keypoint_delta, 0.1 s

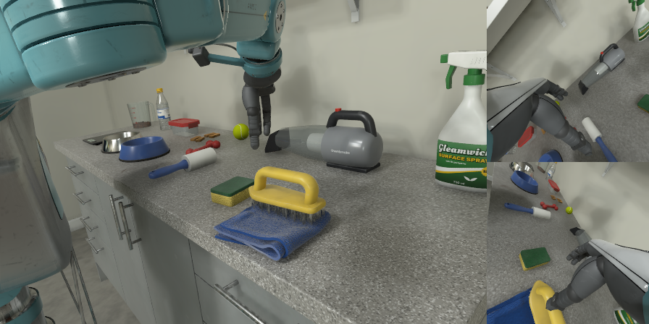R 15 130 598, -7 100 2, 16 -1 99, 87, tips 16 -4 125, 21 98 125, 4 97 126. L -172 -53 845, 0 100 0, -77 0 -64, 96, tips 15 12 123, 21 -106 124, 4 -106 125. Camera 291, -3 29 96, 99 11 0

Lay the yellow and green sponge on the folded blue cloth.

R488503523521502495463497505t500500500i500500500m500500500 L500500500
